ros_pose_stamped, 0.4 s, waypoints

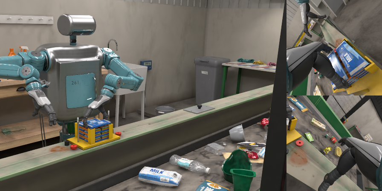R 432 -406 152, 1 -9 -100, 100 0 1, 96, tips 15 -36 106, 22 130 107, 4 130 108. L 451 -138 95, 9 -2 -100, 1 100 -2, 96, tips 15 20 119, 21 -111 121, 4 -110 123. Base. Camera 1644 -1040 593, -68 70 -23, 71 70 3
right_pose: {position: {x: 0.4320, y: -0.4059, z: 0.1520}, orientation: {x: 0.706, y: 0.707, z: -0.027, w: 0.037}}
right_gripper: {position: 0.0960}
right_thumb: {thumb_x: 0.0155, thumb_y: -0.0364, thumb_z: 0.1060}
right_index: {index_x: 0.0217, index_y: 0.1300, index_z: 0.1072}
right_middle: {middle_x: 0.0038, middle_y: 0.1301, middle_z: 0.1084}
left_pose: {position: {x: 0.4510, y: -0.1376, z: 0.0955}, orientation: {x: 0.003, y: 0.999, z: -0.009, w: 0.044}}
left_gripper: {position: 0.0960}
left_thumb: {thumb_x: 0.0155, thumb_y: 0.0197, thumb_z: 0.1186}
left_index: {index_x: 0.0212, index_y: -0.1110, index_z: 0.1210}
left_middle: {middle_x: 0.0043, middle_y: -0.1104, middle_z: 0.1228}
base: {forward: 0.0000, left: 0.0000, turn_left: 0.000}

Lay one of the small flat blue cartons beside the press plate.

right_thumb: {thumb_x: 0.0156, thumb_y: -0.0367, thumb_z: 0.1060}
right_index: {index_x: 0.0216, index_y: 0.1302, index_z: 0.1071}
right_middle: {middle_x: 0.0038, middle_y: 0.1302, middle_z: 0.1083}
left_pose: {position: {x: 0.4495, y: -0.1229, z: 0.1545}, orientation: {x: -0.015, y: 0.999, z: -0.009, w: 0.044}}
left_thumb: {thumb_x: 0.0145, thumb_y: 0.0177, thumb_z: 0.1196}
left_index: {index_x: 0.0211, index_y: -0.1049, index_z: 0.1231}
left_middle: {middle_x: 0.0043, middle_y: -0.1073, middle_z: 0.1235}
base: {forward: -0.0001, left: 0.0001, turn_left: 0.000}
